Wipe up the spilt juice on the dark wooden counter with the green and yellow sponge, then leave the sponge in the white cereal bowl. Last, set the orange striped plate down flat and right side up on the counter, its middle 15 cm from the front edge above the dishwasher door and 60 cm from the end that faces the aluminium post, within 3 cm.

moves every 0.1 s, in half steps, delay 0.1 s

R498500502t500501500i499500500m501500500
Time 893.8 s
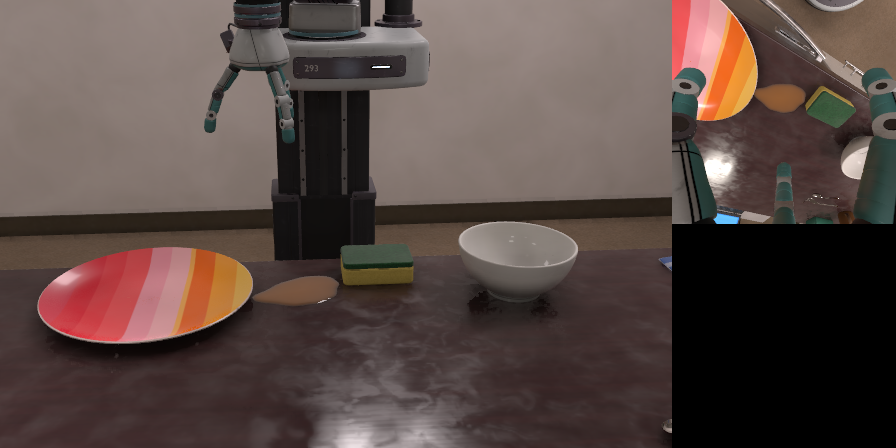C522 R471566501500600500600500506120t500431623i559534623m441534623e481469542

R504504500500496500500t500505500i496498500m504498500
R512510497500488500500
R524518494500480500500t500504500i496498500m504498500
R534526493500474500500t500503500i497498500m503498500
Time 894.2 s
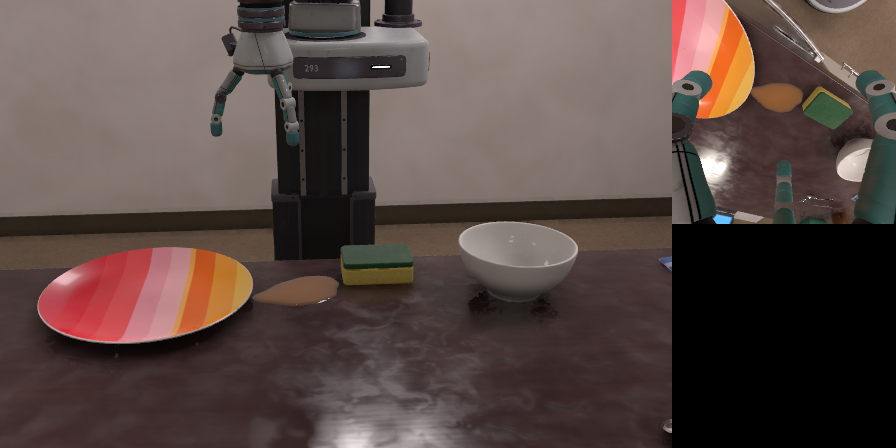C522 R473567501500600500599500511115t500436623i555532624m445532624e481469541

R544532493500468500500t500503500i496498500m504498500
R547536490500464500500t500503500
R547538490500462500500t500501500i500500499m500500499
R547538490498462500500t500507502i490494502m510494502
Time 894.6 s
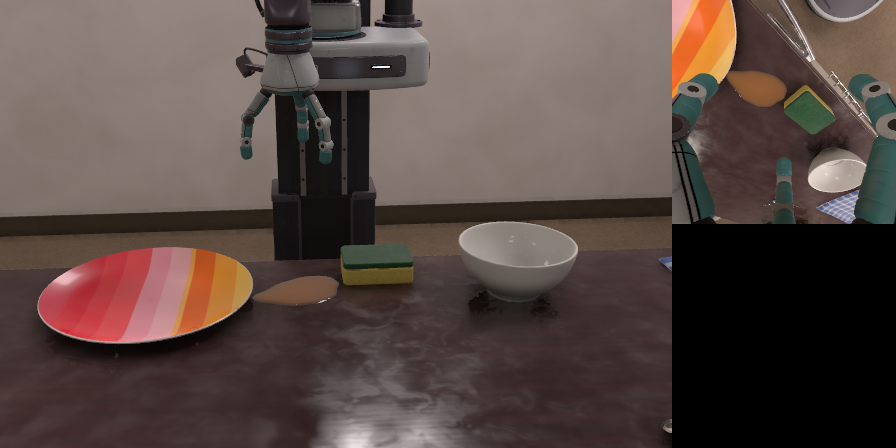C522 R481573499500600500595500531106t500440623i551530624m449530624e486473537

R547538490498462500500t500501500i499500500m501500500
R547536490500462500500t500508501i489493501m511493501
R547536490500462500500t500498499i504502499m496502499
R547536490500462500500t500497499
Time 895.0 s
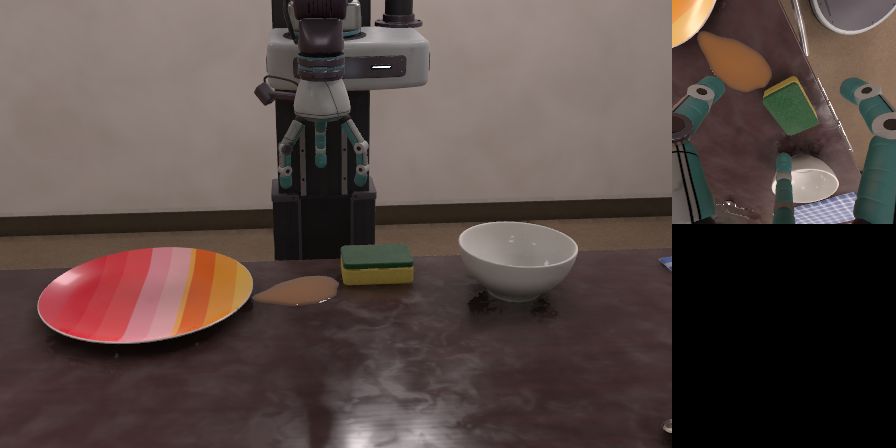C522 R492582496500600500581500558091t500446624i544526624m456526624e492479532

R548538492498462500500
R547538490498462500500
R545536490500462500500
R541532491500464500500
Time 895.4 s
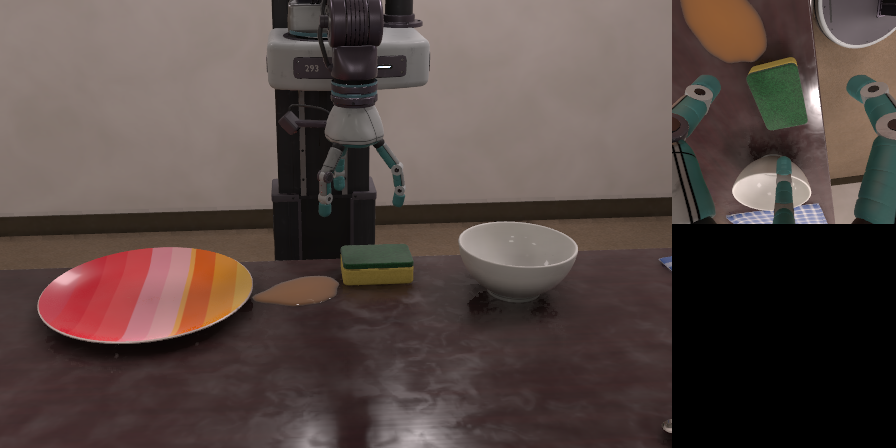C522 R503590494500600500562500578103t500441623i550529624m450529624e498485527

R536526493498472500500
R528522496498478500500
R516514499498486500500
hold
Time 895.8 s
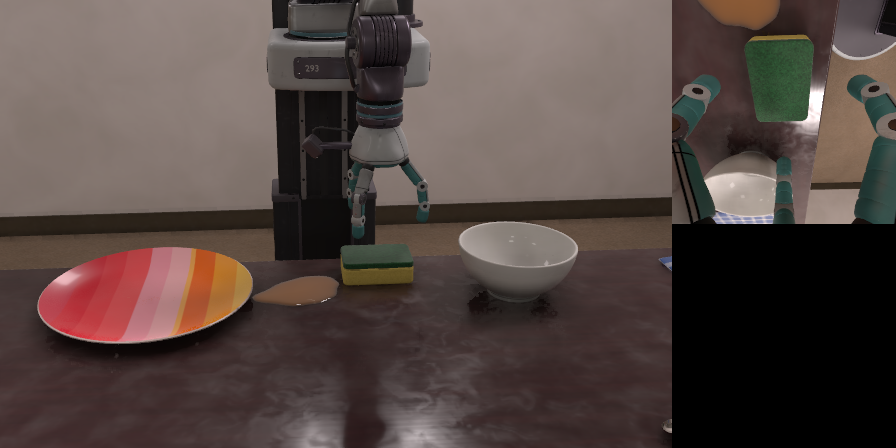C522 R510596492500600500546500589104t500441623i551529624m449529624e504491525

hold
R496498502500500500500
hold
R498504502
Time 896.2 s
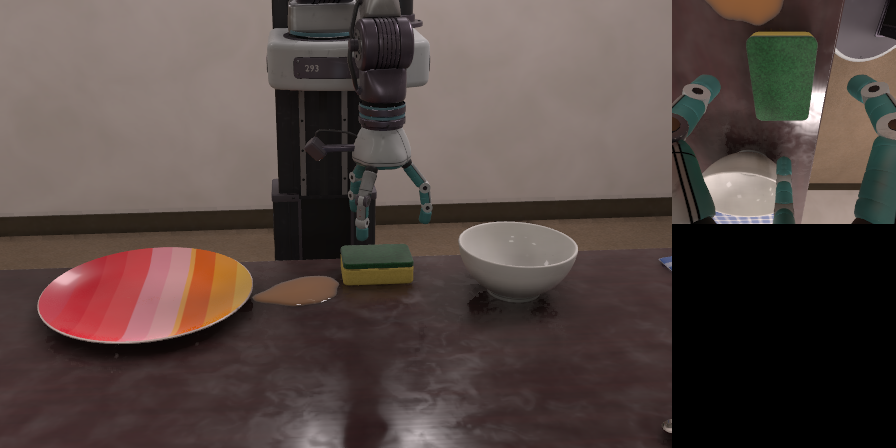C522 R510596492500600500545500589104t500441623i551529624m449529624e505492525

R498520500
R498538498t500502500
R498552498t500509500i490494501m510494501
R498558498t500502500i499500500m501500500
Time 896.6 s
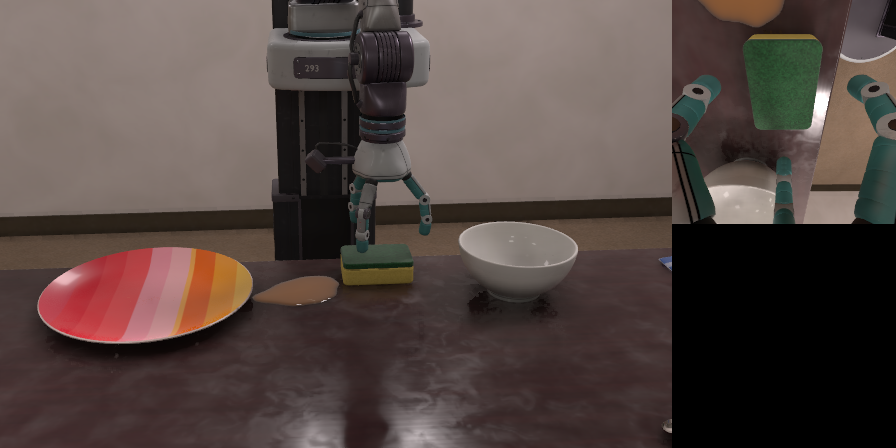C522 R510600492500600500545500589104t500442623i551529624m449529624e505495523

R498550500t500510501i487493501m513493501
R498538502t500498500i500500499m500500499
R498520502t500505500i491495500m509495500
Rt500495499i506504499m494504499
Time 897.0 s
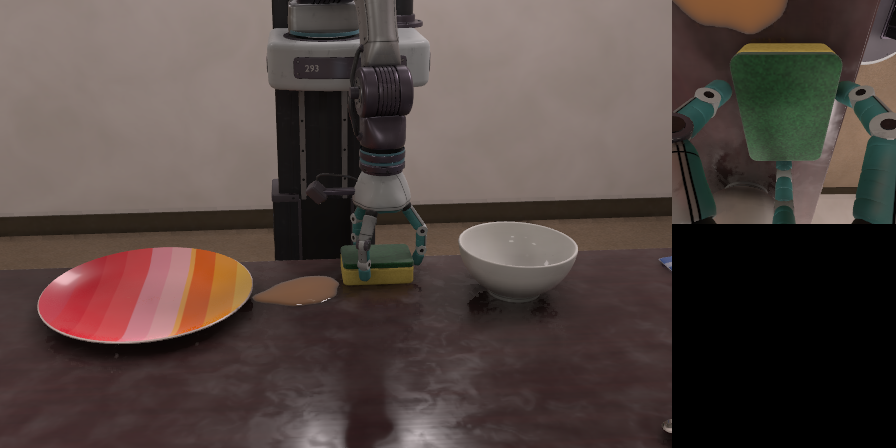C522 R510611491500600500545500589085t500450624i542524624m458524624e505504520

hold
Rt500505499i495497499m505497499
Rt500515500
Rt500514500i491495499m509495499
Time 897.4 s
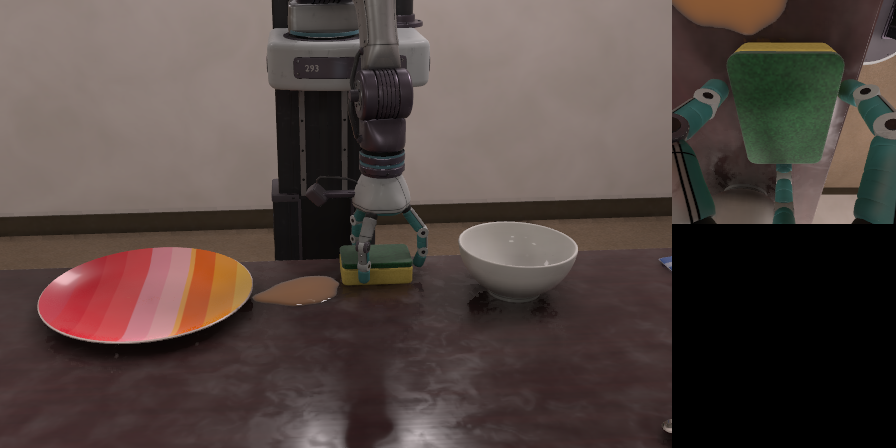C522 R510611491500600500545500589084t500450623i542524624m458524624e505505520

Rt500509500i491495500m509495500
Rt500504500i496497500m504497500
Rt500504500i496497500m504497500
Rt500504500i496498500m504498500
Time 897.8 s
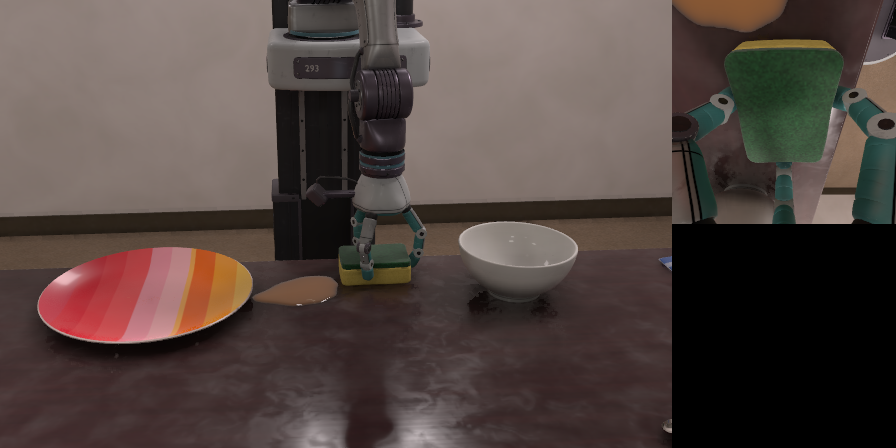C522 R510611491500600500545500589070t500459624i536521623m464521623e505505520

Rt500505500
hold
Rt500505500i496498500m504498500
hold
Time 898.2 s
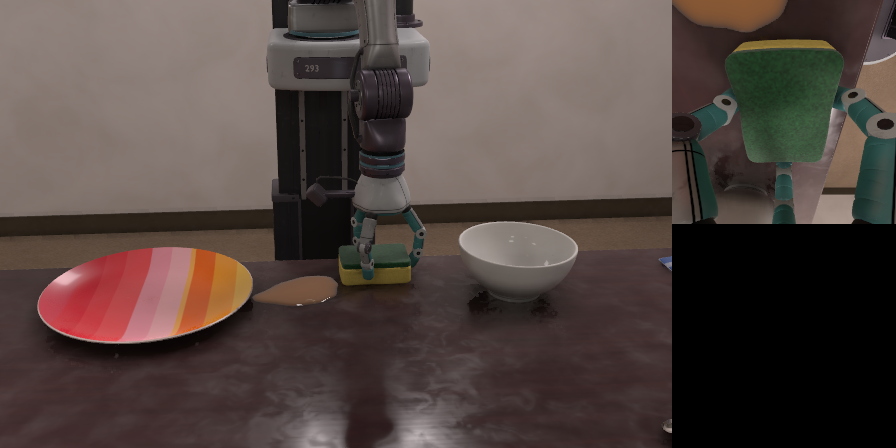C522 R510611491500600500545500589068t500461624i536521623m465520623e505505520

hold
Rt500508498i491495498m509495498
Rt500519495i478487494m522487494
Rt500528490i466481486m533481486
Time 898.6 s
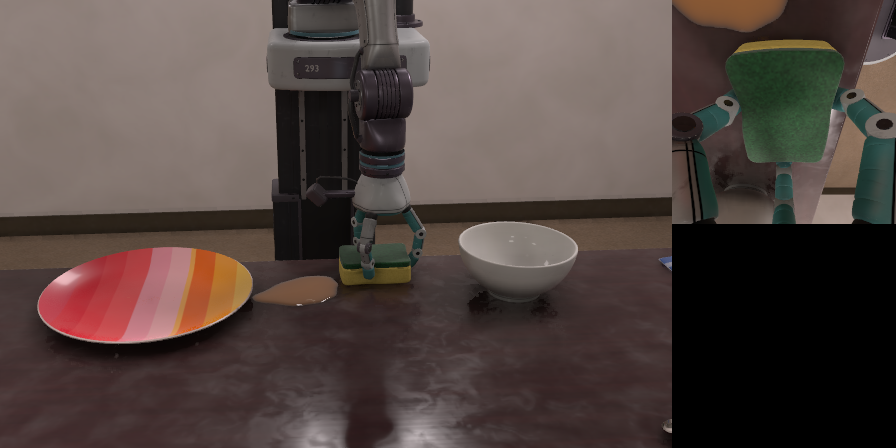C522 R510611491500600500545500589062t500464623i533519623m467519623e505505520

R496498504t500527490i469482486m531482486
Rt500517494i480489492m519489492
R496498502t500510498i489494497m510494497
Rt500506500i494496499m505497500
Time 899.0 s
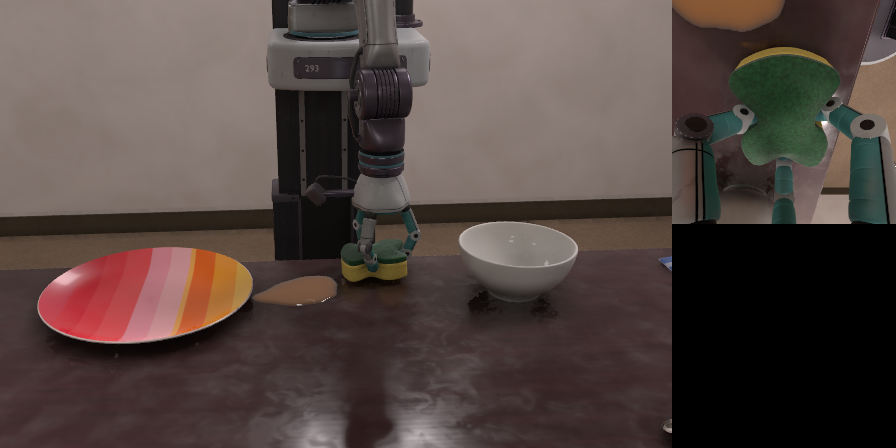C522 R510611492500600500545500589031t500477620i520511620m481511619e505504520

Rt500504500i496498499m503498500
Rt500504499i496498499m503498499
R492500499t500504499i496498499m503498499
R479504494t500504499i496498499m503498499
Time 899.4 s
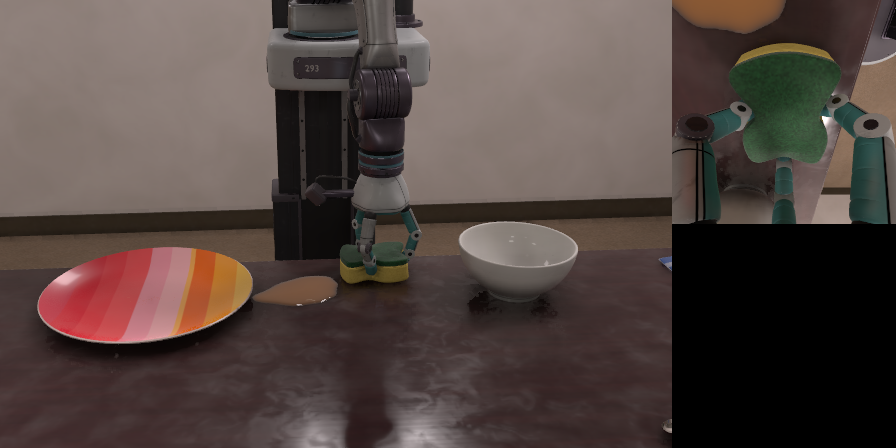C522 R510611491500600500545500589043t500473623i525515623m476514623e505504520

R469508486t500504499i496498499
R463506483m504498499
R461504483t500504500i495497500
R459502483t500503500i495497500m505497500
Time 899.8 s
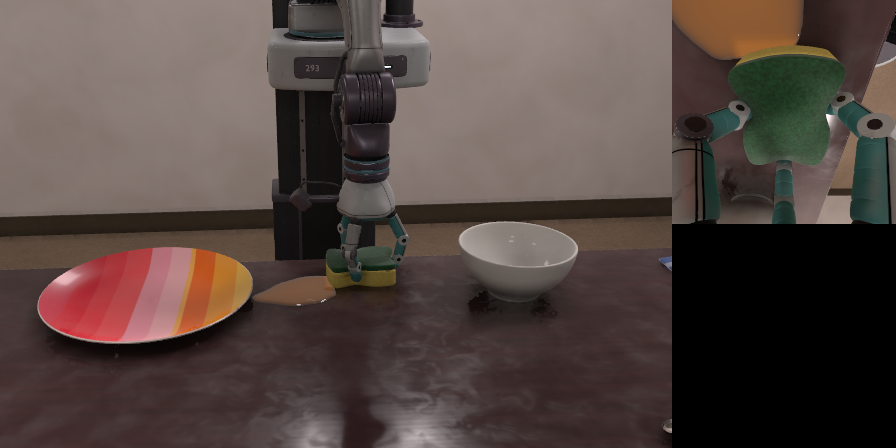C522 R505612489500600500545500589048t500472623i528516623m472516623e502506519

R457502487i495497499
R455502491m506497499
R456502495
R456502497i495497499
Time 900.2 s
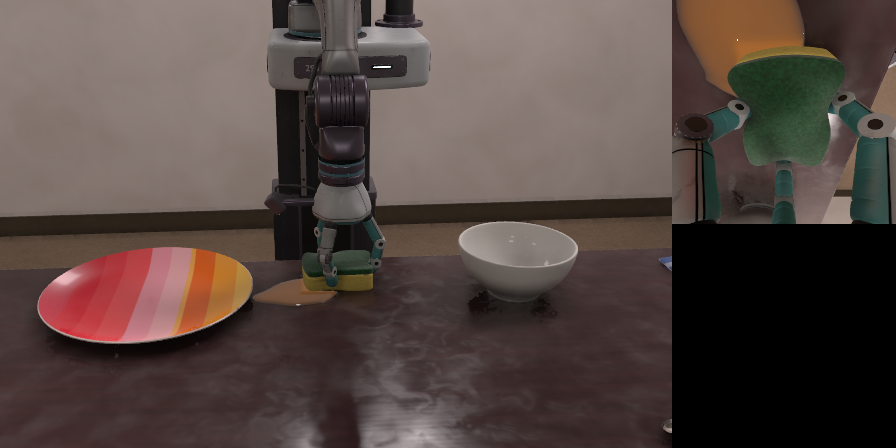C522 R497612486500600500545500589052t500471624i529517624m470517624e496508518

R456502497
R454502500m506496499
R454502500
R456502495
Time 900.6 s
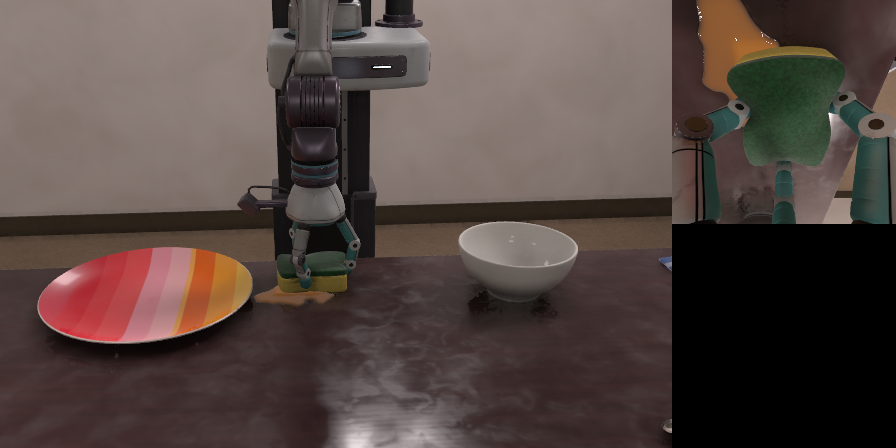C522 R487612485500600500545500589052t500471624i530517624m470517624e490508518

R461502489
R472502478t500504499
R485502467
R495502460
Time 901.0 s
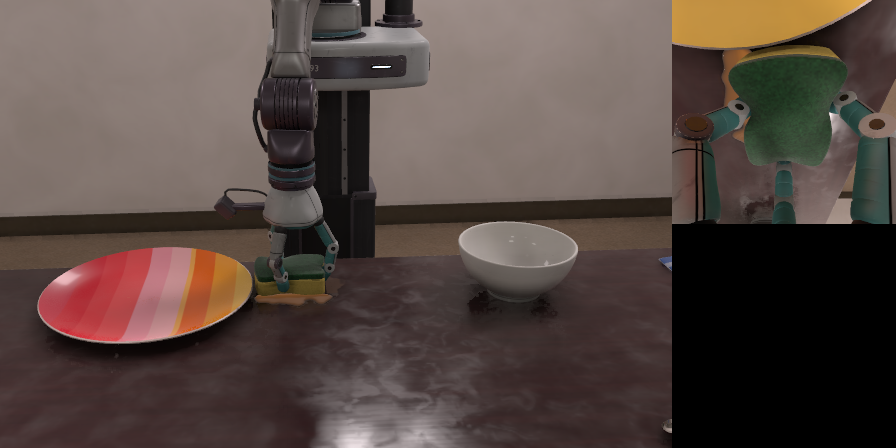C522 R481613482500600500545500589053t500471624i530517624m470517624e485510518

R507500463
R522502472
R533502485
R540500495
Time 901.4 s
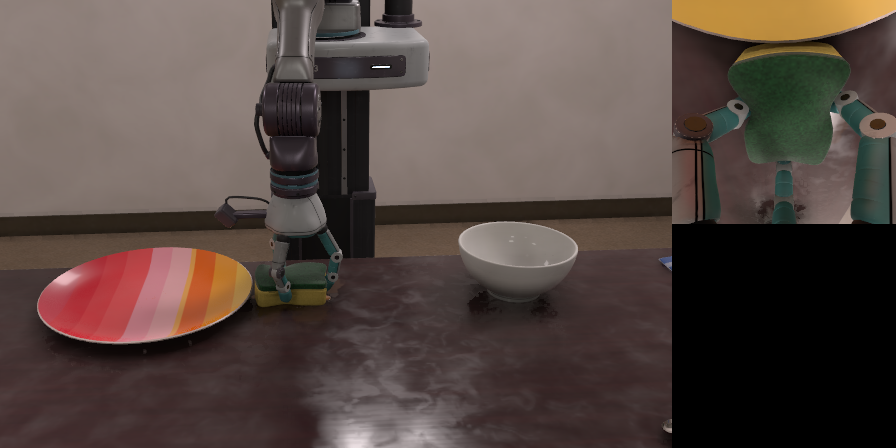C522 R483613476500600500545500589053t500470624i531518624m470517624e486515517

R542500503
R544502505
R544502505
R544500505
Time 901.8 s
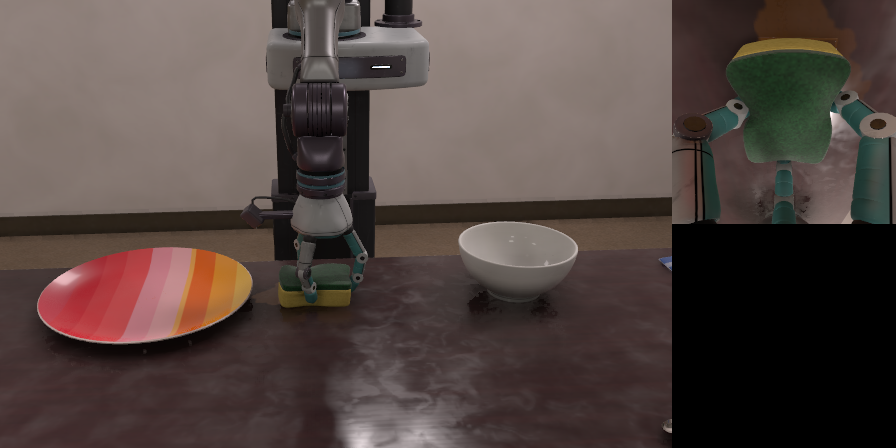C522 R491613475500600500545500589053t500470624i531518624m471517624e492515517

R537500505
R520500502
hold
hold
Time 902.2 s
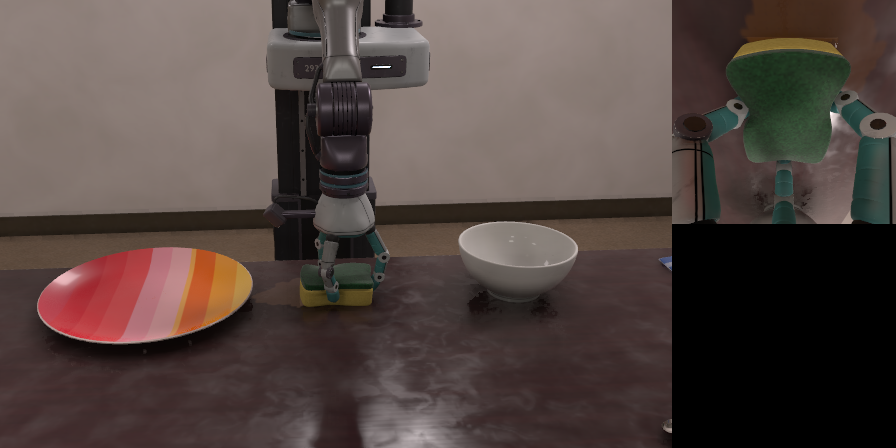C522 R498613476500600500545500589053t500470624i531518624m471517624e496515517

R504480504
R510458503
R518434505
R524422504
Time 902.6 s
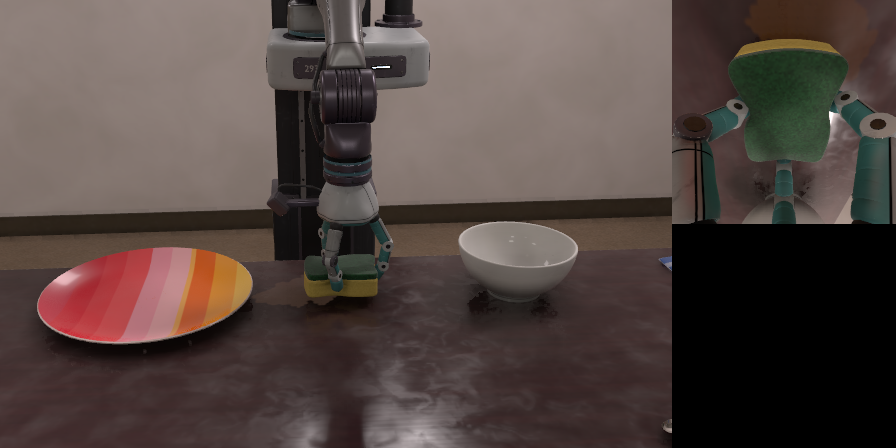C522 R499607476500600500545500589053t500470624i531518624m471517624e497512518

R543426507
R565440507498500500500
R585462509
R595480509498500498500
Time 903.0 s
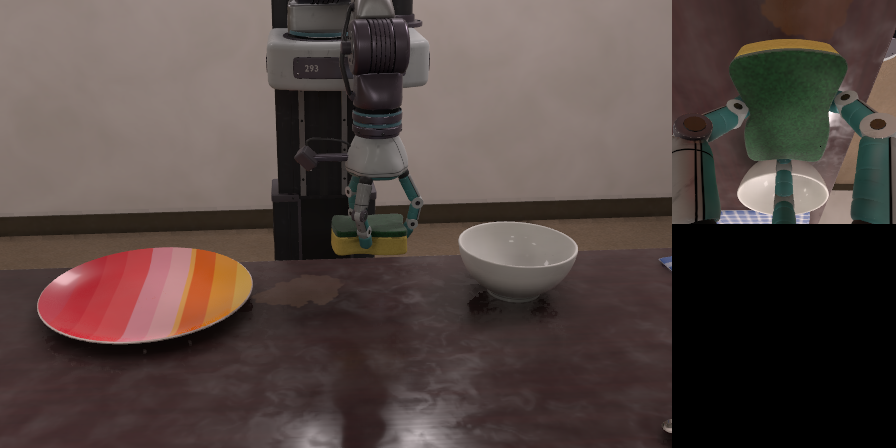C522 R510593476500600499545501589053t500470624i531518624m471517624e502500521

R599490510
R599494510498500498500
R601496510
R599498510498500498500
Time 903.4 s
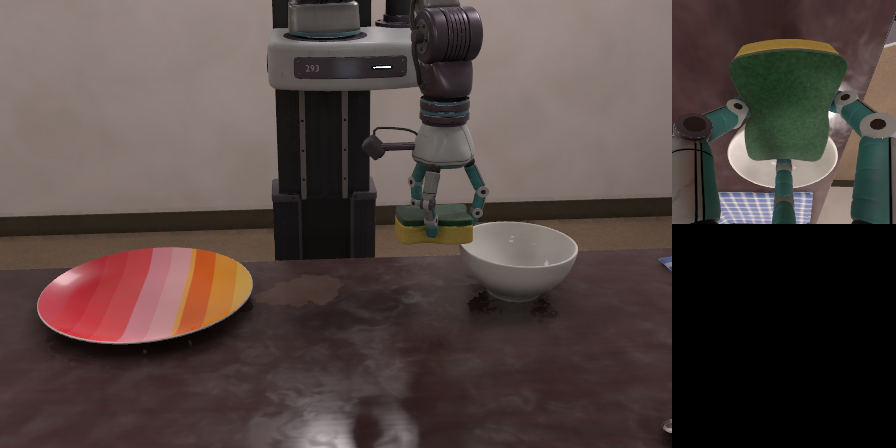C522 R531592478501600498545502589053t500470624i531518624m471517624e514501524

R593496509496500498500
R583496510
R567496507498500498500
R549498506498500498500
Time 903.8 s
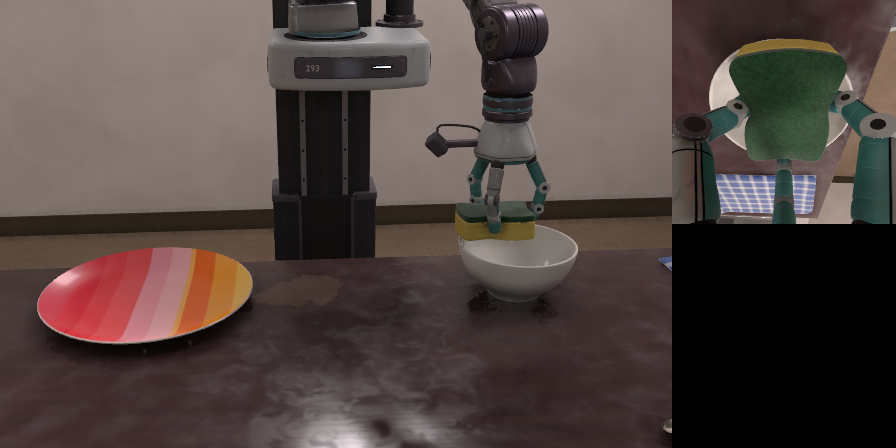C522 R550591479502600496545502589053t500470624i531518624m471517624e524506526

R524498504
hold
R498498502
hold
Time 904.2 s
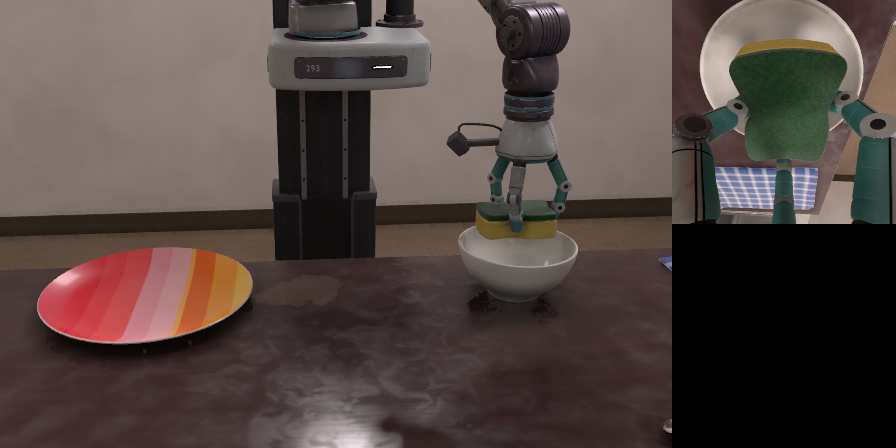C522 R555591479502600496545503589053t500470624i531518624m471517624e528510527

R498502502
R496518498498500498500
R496536494
R494544494498500498500
